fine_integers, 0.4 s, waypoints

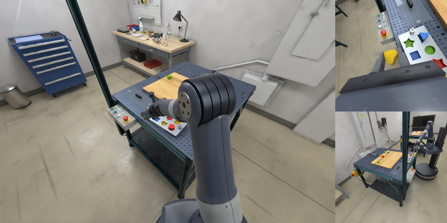R 591 289 146, 52 51 -68, 70 -72 0, 36. Base. Head 0 43. Camera 24 156 691, 73 0 -68, 0 -100 0
59104,28853,14580,-24397,-9942,-10594,3579,0,0,0,14,7495

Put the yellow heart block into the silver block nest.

59068,28726,14658,-24385,-9930,-10599,0,1569,-4193,560,7,7496
